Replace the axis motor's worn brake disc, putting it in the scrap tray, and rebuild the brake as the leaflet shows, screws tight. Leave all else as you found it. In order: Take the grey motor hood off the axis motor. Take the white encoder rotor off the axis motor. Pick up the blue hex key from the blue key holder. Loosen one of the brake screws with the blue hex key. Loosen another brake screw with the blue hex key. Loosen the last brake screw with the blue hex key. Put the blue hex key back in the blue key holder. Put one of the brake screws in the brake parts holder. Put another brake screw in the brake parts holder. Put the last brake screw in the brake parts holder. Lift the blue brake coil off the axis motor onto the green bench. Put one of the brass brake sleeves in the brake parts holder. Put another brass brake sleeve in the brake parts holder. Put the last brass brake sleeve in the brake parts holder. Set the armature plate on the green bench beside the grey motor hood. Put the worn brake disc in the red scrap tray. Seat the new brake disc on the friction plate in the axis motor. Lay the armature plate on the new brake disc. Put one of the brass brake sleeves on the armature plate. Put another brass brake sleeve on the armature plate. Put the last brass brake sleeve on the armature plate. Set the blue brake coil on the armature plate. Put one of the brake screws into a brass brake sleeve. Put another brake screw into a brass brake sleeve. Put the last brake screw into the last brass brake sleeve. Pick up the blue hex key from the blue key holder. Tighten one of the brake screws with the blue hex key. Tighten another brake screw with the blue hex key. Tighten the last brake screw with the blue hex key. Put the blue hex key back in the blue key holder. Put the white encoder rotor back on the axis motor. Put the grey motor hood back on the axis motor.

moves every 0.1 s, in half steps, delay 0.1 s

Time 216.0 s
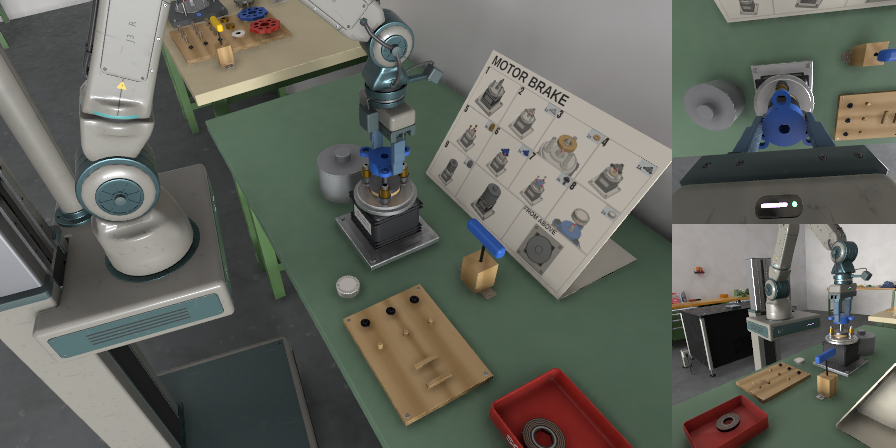C545 R510644427500600500546500411059e444531407

R500508500
R498508500
R498512500
R500498500
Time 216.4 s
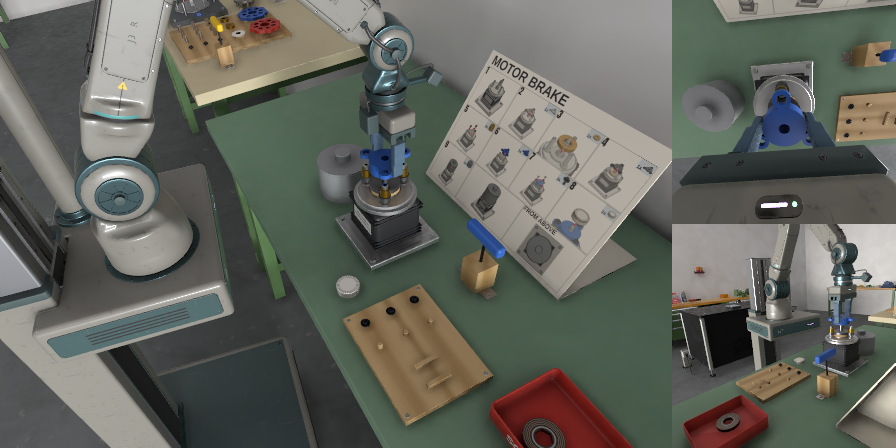C545 R510645427501600500546500411059e445531407

hold
hold
hold
hold
hold
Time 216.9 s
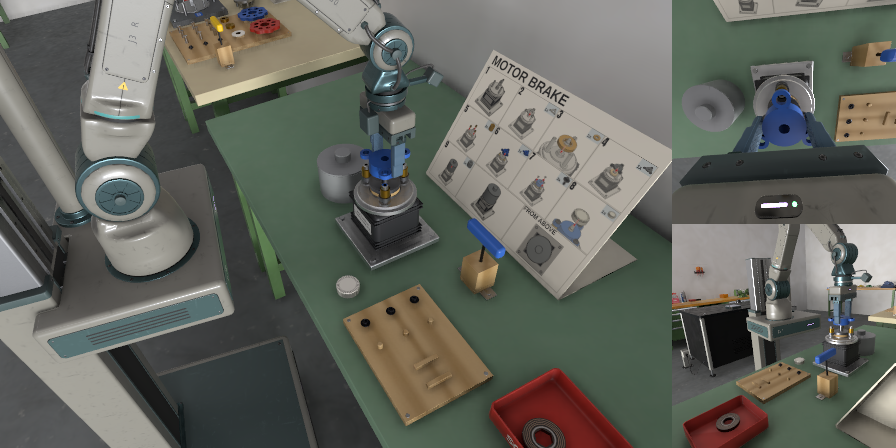C545 R510645427500600500546500411059e445531407

hold
R498496500
R498494500
R498498500
R500504500
R500510500
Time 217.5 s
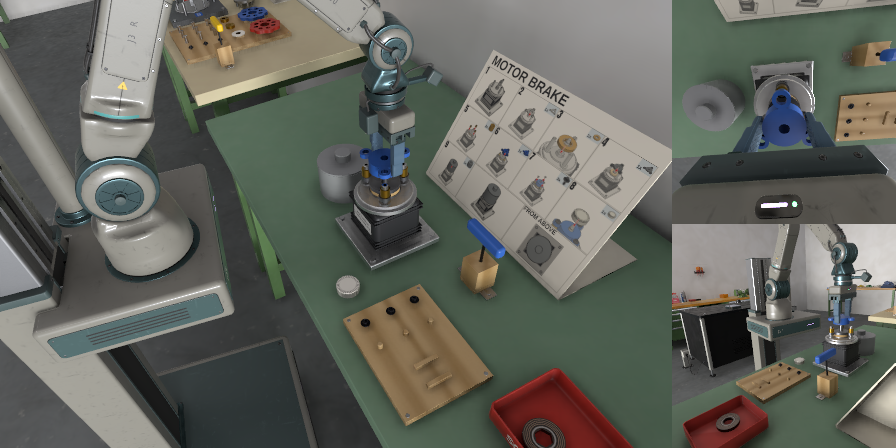C545 R510645427500600500546500411059e445531407

R500510500
R498508500
R498508498
R500508498
